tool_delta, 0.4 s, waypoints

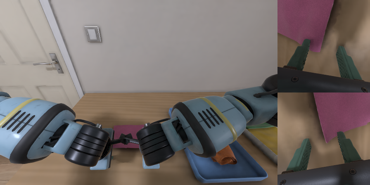R 34 404 205, -1 91 41, -1 -41 91, 50. L -115 405 203, 0 91 41, 2 41 -91, 50. Base. Head 0 32. Camera 1193, 0 53 85, 100 0 0

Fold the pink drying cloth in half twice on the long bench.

R499517488515500500500 L497482487485500501500 B500500500
